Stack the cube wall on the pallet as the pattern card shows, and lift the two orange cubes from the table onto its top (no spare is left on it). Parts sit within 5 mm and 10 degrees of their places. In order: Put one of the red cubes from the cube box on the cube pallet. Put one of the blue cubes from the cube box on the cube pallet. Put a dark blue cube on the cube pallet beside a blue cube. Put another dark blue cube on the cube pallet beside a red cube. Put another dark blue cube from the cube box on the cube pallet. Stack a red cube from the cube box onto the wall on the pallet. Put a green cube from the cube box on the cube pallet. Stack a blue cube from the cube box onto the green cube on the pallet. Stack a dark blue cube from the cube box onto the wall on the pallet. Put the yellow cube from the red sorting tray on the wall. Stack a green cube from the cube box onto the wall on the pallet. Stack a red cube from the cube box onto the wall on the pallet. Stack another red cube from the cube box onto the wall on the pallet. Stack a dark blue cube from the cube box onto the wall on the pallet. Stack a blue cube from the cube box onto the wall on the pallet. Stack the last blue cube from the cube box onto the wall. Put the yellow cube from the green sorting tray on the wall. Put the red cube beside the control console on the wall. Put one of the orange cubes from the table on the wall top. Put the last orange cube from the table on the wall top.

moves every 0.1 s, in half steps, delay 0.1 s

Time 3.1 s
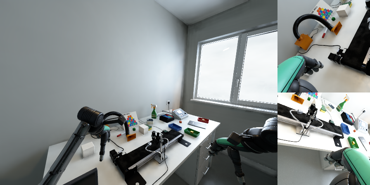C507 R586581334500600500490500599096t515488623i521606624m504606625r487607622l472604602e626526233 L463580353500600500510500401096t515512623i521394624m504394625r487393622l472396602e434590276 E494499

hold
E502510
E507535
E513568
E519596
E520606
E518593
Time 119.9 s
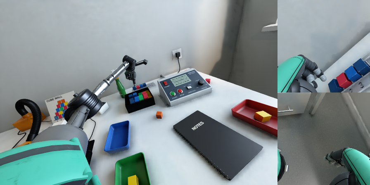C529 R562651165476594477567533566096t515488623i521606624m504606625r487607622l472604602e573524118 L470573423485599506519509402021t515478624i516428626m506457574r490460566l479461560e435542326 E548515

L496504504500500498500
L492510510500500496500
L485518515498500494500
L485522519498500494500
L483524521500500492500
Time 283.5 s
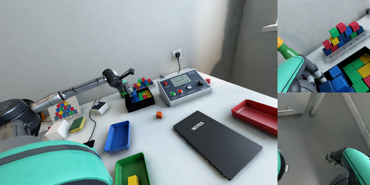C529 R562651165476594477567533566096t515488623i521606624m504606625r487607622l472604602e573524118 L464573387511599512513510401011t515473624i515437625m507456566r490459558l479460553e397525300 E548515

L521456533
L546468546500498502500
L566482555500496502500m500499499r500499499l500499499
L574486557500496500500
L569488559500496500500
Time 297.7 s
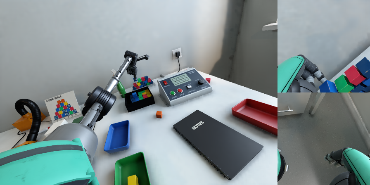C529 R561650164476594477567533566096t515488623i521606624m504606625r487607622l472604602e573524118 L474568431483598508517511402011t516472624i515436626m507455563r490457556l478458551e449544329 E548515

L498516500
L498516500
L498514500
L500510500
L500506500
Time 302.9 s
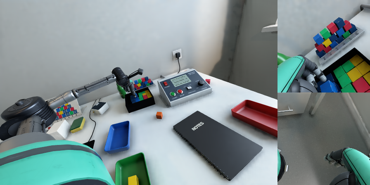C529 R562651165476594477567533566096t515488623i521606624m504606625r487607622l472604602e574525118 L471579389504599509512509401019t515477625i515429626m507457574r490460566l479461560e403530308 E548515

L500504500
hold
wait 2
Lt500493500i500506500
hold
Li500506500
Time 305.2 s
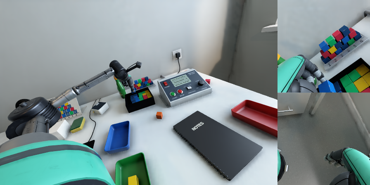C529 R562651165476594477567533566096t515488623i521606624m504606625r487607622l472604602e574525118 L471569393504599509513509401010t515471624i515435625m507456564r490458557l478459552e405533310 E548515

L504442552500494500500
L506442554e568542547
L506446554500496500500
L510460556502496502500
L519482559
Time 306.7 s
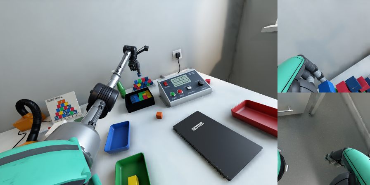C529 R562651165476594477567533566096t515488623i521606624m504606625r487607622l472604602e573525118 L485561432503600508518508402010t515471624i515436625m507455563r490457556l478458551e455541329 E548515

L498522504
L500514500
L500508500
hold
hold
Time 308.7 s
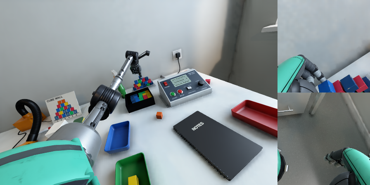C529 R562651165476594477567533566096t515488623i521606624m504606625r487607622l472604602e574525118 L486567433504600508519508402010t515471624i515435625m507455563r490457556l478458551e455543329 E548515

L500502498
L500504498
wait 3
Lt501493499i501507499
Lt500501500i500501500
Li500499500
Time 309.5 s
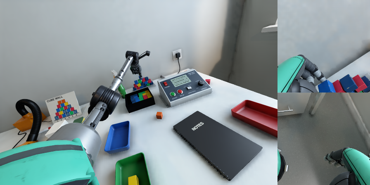C529 R562651165476594477567533566096t515488623i521606624m504606625r487607622l472604602e574525118 L486567433504600509519508402011t515471624i515434626m507455563r490457556l478458551e455544329 E548515

Lt500502500i500499500
Lt500502500i500498500
Lt500503500i500498500
Lt500507500i500494500m500501504r500500503l500501503
Lt500506500m500500506r500501504
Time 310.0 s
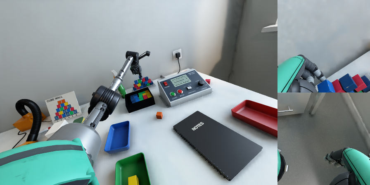C529 R562651165476594477567533566096t515488623i521606624m504606625r487607622l472604602e574525118 L486568432504600508519507402017t515476624i515431626m507456564r490458557l478458551e455544329 E548515

Lm499500507r500502507l501502506
Lm499500506l500501504
Lm499501505r500500504l500500503
Lr500500502l500500502
L500496500m500500502r500500503l501501503
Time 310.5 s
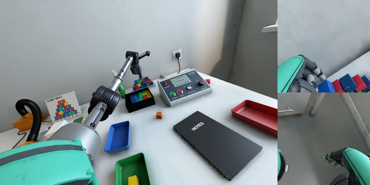C529 R562651165476594477567533566096t515488623i521606624m504606625r487607622l472604602e574525118 L486568432504600508519508402023t515480624i515427626m506457573r490459564l478460557e455544329 E548515

L500486500r500501502
L500472498
L500456492
L499446478500504500500m500500501
L496442458500508500500
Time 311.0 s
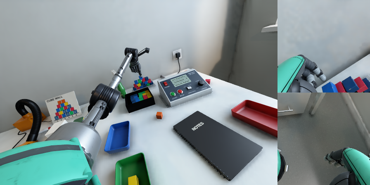C529 R562651165476594477567533566096t515488623i521606624m504606625r487607622l472604602e574525118 L486560431505600509518508402023t515480624i515426626m506457574r490460566l479461560e454542329 E548515

L489450435502512500500e422518491
L484460417502516500500
L480470405502520502500
L482478401500522502500
L486484407500524500500
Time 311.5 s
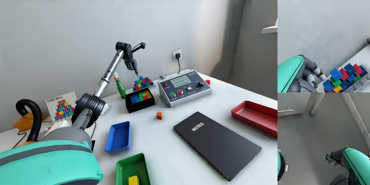C528 R562652165476594477567533566096t515488623i521606624m504606625r487607622l472604602e574526118 L482551411505599511504511401023t515480624i515427626m506457574r490460566l479461560e432547325 E548515

L490492413498530500500
L493500420498536500500
L499508422498538500500
L503514422500540500500e413420434
L504516418500540500500
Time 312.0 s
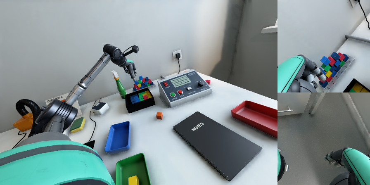C529 R562651165476594477567533566096t515488623i521606624m504606625r487607622l472604602e574525118 L480551391507599511475512404023t515480624i515427626m506457574r490460566l479461560e408536313 E548515

L500520418498540500500
L502514420498540498500
L502516420498540498500
L502518420498540498500
L499520424498538500500
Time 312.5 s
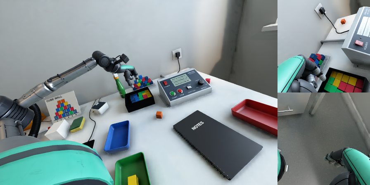C529 R561650165476594477567533566096t515488623i521606624m504606625r487607622l472604602e573524118 L479555371509599508445512417023t515480624i515427626m506457574r490460566l479461560e395519295 E548515

L499516432500536500500
L501512444500528498500
L500508458500522498500
L499506474498514500500
L499502488
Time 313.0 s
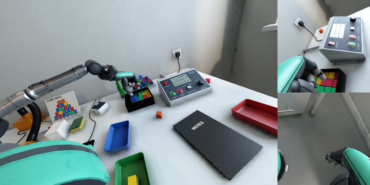C529 R561650165476594477567533566096t515488623i521606624m504606625r487607622l472604602e573524118 L479557358511599506428512432023t515480624i515427626m506457574r490460566l479461560e390518286 E548515

hold
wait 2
B499498500
B495492500
B489483500
B482474500
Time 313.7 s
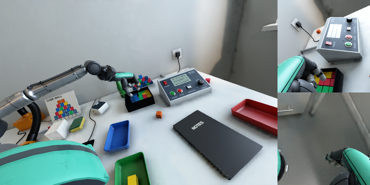C529 R562650164476594476567534566096t515488623i521606624m504606625r487607622l472604602e574524116 L479558357511599505427511432023t515480624i515427626m506457574r490460566l479461560e390518283 E548515

B477467500
B473461500
B471456500
B469453500
B469453500
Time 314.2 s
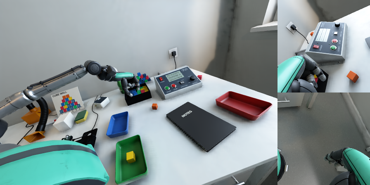C529 R562650164476594477567533566096t515488623i521606624m504606625r487607622l472604602e574524115 L479558358511599505427512432023t515480624i515427626m506457574r490460566l479461560e391518283 E548515

B469454500
B472457500
B475462500
B480470500
B485478500
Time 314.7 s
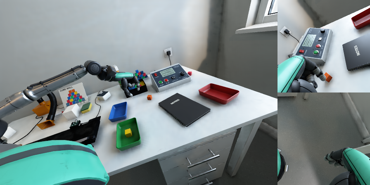C529 R561651165476594477567533566096t515488623i521606624m504606625r487607622l472604602e573524117 L479557358511599506427512432023t515480624i515427626m506457574r490460566l479461560e390518285 E548515

B491486501
hold
hold
hold
hold
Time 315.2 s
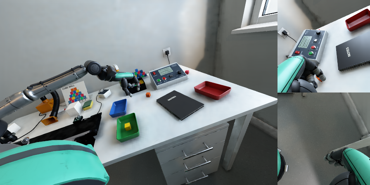C529 R561650164476594477567533566096t515488623i521606624m504606625r487607622l472604602e573524118 L479558358511599505427512432023t515480624i515427626m506457574r490460566l479461560e390518286 E548515

hold
hold
hold
L493506488500508500500
L483512473500516500500
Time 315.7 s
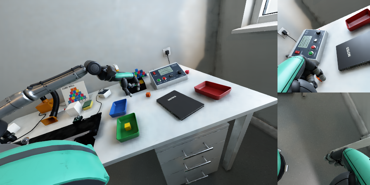C529 R561650164476594477567533566096t515488623i521606624m504606625r487607622l472604602e573524118 L479558358511599505427512432023t515480624i515427626m506457574r490460566l479461560e390518285 E548515

L472520459500524500500
L466526448500530500500
L464530446500534500500
L464532446500536500500
L464532448498536500500
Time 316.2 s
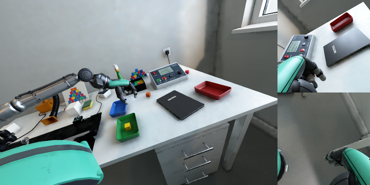C529 R561650164476594477567533566096t515488623i521606624m504606625r487607622l472604602e573524118 L471564347512599503413512451023t515480624i515427626m506457574r490460566l479461560e385523274 E548515

L464532448498536500500
L466532452498534500500
L472534459500530500500
L479534469500524500500
L487534479498516500500
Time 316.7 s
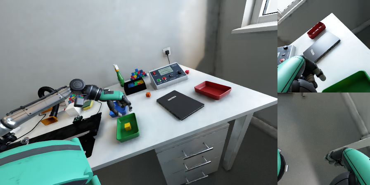C529 R561650164476594477567533566096t515488623i521606624m504606625r487607622l472604602e573524118 L463572335513599500403513478023t515480624i515427626m506457574r490460566l479461560e382529266 E548515

L493532488498512502500
L496528492500510502500
L498522494500508500500
L498514496
L498506498500502500500
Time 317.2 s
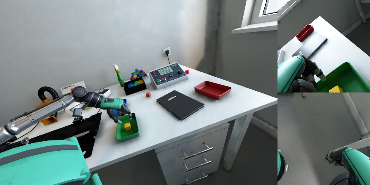C529 R561650164476594477567533566096t515488623i521606624m504606625r487607622l472604602e573524118 L461579332513599498402512487023t515480624i515427626m506457574r490460566l479461560e382530266 E548515

hold
hold
hold
L500504500t500498500i500503500
L500510500500498500500t501494499i501507499m500500499r500500499l500500499
L500514498t500498500i500503500m500499500r499500500l500499500
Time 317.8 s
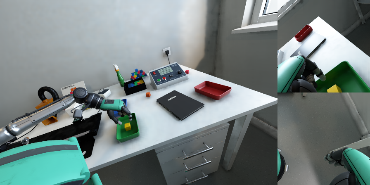C529 R561650164476594477567533566096t515488623i521606624m504606625r487607622l472604602e573524118 L461580332513599498402512487022t515479624i515428626m506457574r490460566l479461560e382530266 E548515

L500516498500496500500t500497499i500504499r499500500l500499500
L500518498t500500501i500499500m500500501r500500501l500500501
L500520500i500499500
L500518500
L500516500
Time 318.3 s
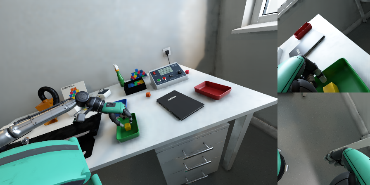C529 R561650164476594477567533566096t515488623i521606624m504606625r487607622l472604602e573524118 L461585332513599498402512485018t515476625i516430625m506457575r490460566l479461560e382530266 E548515

L500514500
L500510500
hold
hold
hold
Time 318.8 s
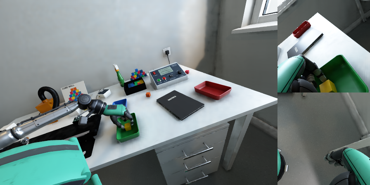C529 R561650164476594477567533566096t515488623i521606624m504606625r487607622l472604602e573524118 L461587332513599498402512485018t515476625i515430625m506457575r490460566l479461560e382530266 E548515

Lt500493499i500505500
hold
hold
Lt500500499i500501500
Lt500496499i500506499m500500499r500500499l500500499
Lt501491498i501511497m500500497r500500497l500500497
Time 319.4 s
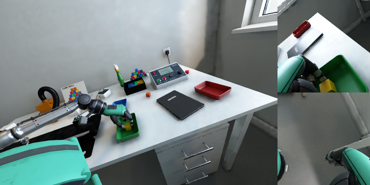C529 R561650164476594477567533566096t515488623i521606624m504606625r487607622l472604602e573524118 L461587332513599498402512485012t515472624i515433626m506457574r490460566l479461560e382530266 E548515

Lt501487497i501513496l501500497
Lm500500497r500500497
Lt501487497m500500497r500500497l501499497
Li502511497m500500497r500500497
L500494500m500500497r500500497
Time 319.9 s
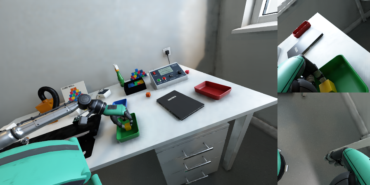C529 R561650164476594477567533566096t515488623i521606624m504606625r487607622l472604602e573524118 L461587332513599498402512485010t515471624i515435625m506457570r490460562l479460555e382530266 E548515

L500484502m500500497r500500497l500500498
L502472500
L500462500m500500497r500499497l500500498
L502456502
L502454508500498500500m500500497l500499498
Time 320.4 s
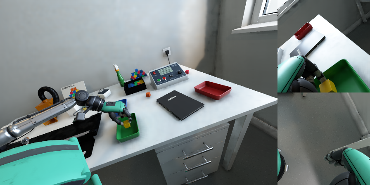C529 R561650164476594477567533566096t515488623i521606624m504606625r487607622l472604602e573524118 L461580332513599499402512485010t515471624i515435625m506457565r490459558l479460553e382530266 E548515

L503456518500490500500
L505460528498478500500m500499498r500499499
L506462538500470500500
L510462542500468500500
L512462545500468500500m500499500r499499499l500499499
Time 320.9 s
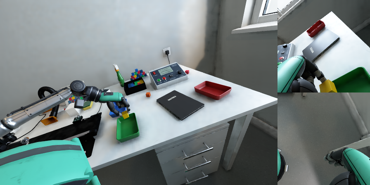C529 R561650164476594477567533566096t515488623i521606624m504606625r487607622l472604602e573524118 L463570340512599500406512468011t515471624i515435625m506456563r490458557l479459551e383526268 E548515

L512464545500466500500
L508466544500466500500
L506464546502466500500
L504464544502470500500
L506466540502472500500
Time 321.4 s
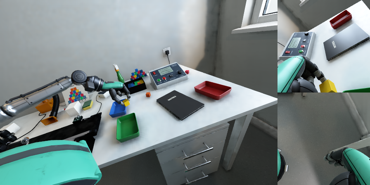C529 R561650164476594477567533566096t515488623i521606624m504606625r487607622l472604602e573524118 L465561351512599504419512443011t515471624i515435625m506455563r490458556l478458551e385519273 E548515

L507470532500478500500
L505476524500482500500
L503486514
L500494506502494500500
L500498500
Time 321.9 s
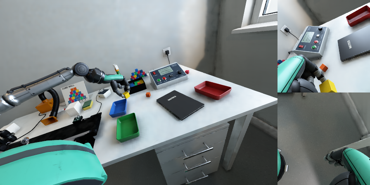C529 R561650164476594477567533566096t515488623i521606624m504606625r487607622l472604602e573524118 L467556356511599505427512432011t515471624i515435625m506455563r490458556l478458551e387516276 E548515

hold
hold
B500500499
B500506492
B501516480
B502528464
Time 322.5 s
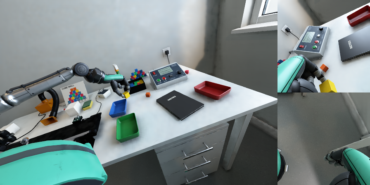C528 R561651165476594477567533566096t515488623i521606624m504606625r487607622l472604602e571524119 L467556357511599506427512432011t515471624i515435625m506455563r490458556l478458551e386516278 E548515

B503538450
B505548438
B506555429
B507559423
B507561420
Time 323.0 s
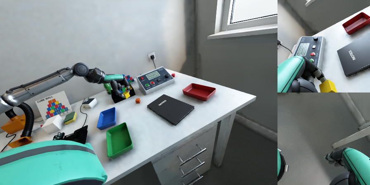C529 R561651165476594477567533566096t515488623i521606624m504606625r487607622l472604602e569524118 L467556356511599506427512432011t515471624i515435625m506455563r490458556l478458551e387516281 E548515

B507560422
B506557426
B505551434
B504543444
B503532458
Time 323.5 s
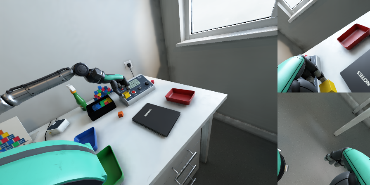C529 R562650164476594477567533566096t515488623i521606624m504606625r487607622l472604602e571524118 L467556356511599505428512432011t515471624i515435625m506455563r490458556l478458551e387516278 E548515

B502521473
hold
hold
hold
hold
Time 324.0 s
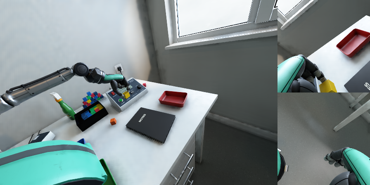C529 R561650165476594477567533566096t515488623i521606624m504606625r487607622l472604602e573524118 L467556356511599506427512432011t515471624i515435625m506455563r490458556l478458551e387516276 E548515

hold
hold
hold
L498498500500498500500
L483498511500492500500
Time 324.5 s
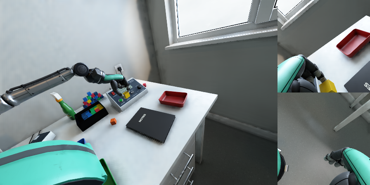C529 R561650165476594477567533566096t515488623i521606624m504606625r487607622l472604602e573524118 L467556356511599506428512432011t515471624i515435625m506455563r490458556l478458551e387516276 E548515

L467498523500482500500
L450498536500472500500
L440496543500464500500
L430496547500460500500
L426494547500460500500
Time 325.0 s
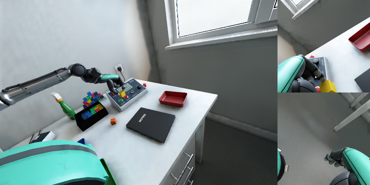C529 R561650164476594477567533566096t515488623i521606624m504606625r487607622l472604602e573524118 L457556365510599507443512418011t515471624i515435625m506455563r490458556l478458551e388512273 E548515

L424492549502460500500
L424490549502460502500
L426490549500458502500
L430490547500458502500
L430490547502460500500
